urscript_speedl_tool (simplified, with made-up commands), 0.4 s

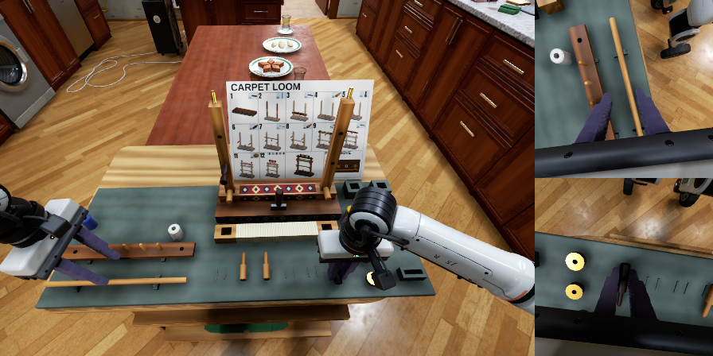R 163 583 216, 0 100 0, -100 0 -4, 17. L -343 524 206, 22 98 1, -7 3 -100, 43. Base. Head 0 49. Camera 612, 0 75 66, 100 0 0

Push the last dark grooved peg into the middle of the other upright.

right: speedl(in_tool([0.000, 0.000, 0.000, 0.00, 0.00, 0.00]), a=5)
right: rq_move(238)
left: speedl(in_tool([-0.030, 0.026, 0.025, 0.00, -0.09, -0.23]), a=5)
left: rq_move(176)
set_base([0.000, 0.000, 0.000])
set_head([0.00, 0.00])
